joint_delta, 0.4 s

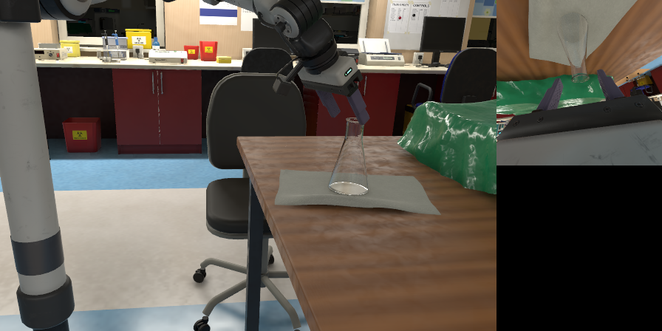R joints -28 100 100 129 -52 -73 -90, 672 -263 161, 57 -22 -79, 35 94 0, 66. Torso joints 646. Camera -77 -594 305, 76 57 -30, 61 -79 3

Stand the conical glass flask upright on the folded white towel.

R469551401542397464515500
